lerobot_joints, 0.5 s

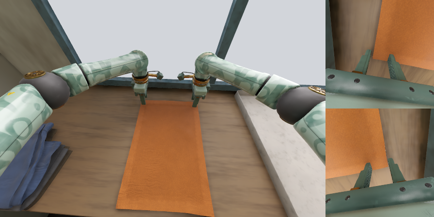R joints 90 20 -83 66 111 -105 -11, 621 -134 812, 1 0 -100, 100 -1 1, 39. L joints 94 17 -90 62 114 -100 -15, 627 122 810, 1 0 -100, -100 1 -1, 40. Torso joints 228. Base. Head 3 50. Camera 192 4 1257, 64 3 -77, 5 -100 0
{"right_j1.pos": 89.9, "right_j2.pos": 19.7, "right_j3.pos": -83.0, "right_j4.pos": 65.7, "right_j5.pos": 110.5, "right_j6.pos": -104.9, "right_j7.pos": -10.7, "right_grip.pos": 36, "left_j1.pos": 93.6, "left_j2.pos": 16.9, "left_j3.pos": -90.1, "left_j4.pos": 61.8, "left_j5.pos": 113.7, "left_j6.pos": -99.9, "left_j7.pos": -14.6, "left_grip.pos": 36, "t1.pos": 228.3, "forward.pos": 0.0, "left.pos": 0.0, "turn_left.pos": 0.0, "pan.pos": 2.9, "tilt.pos": 49.9}

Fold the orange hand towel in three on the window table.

{"right_j1.pos": 88.4, "right_j2.pos": 18.4, "right_j3.pos": -82.9, "right_j4.pos": 63.2, "right_j5.pos": 109.2, "right_j6.pos": -103.6, "right_j7.pos": -12.5, "right_grip.pos": 36, "left_j1.pos": 91.9, "left_j2.pos": 15.7, "left_j3.pos": -89.9, "left_j4.pos": 58.9, "left_j5.pos": 112.6, "left_j6.pos": -98.7, "left_j7.pos": -16.7, "left_grip.pos": 36, "t1.pos": 228.3, "forward.pos": 0.2, "left.pos": 0.0, "turn_left.pos": 0.0, "pan.pos": 3.0, "tilt.pos": 49.9}
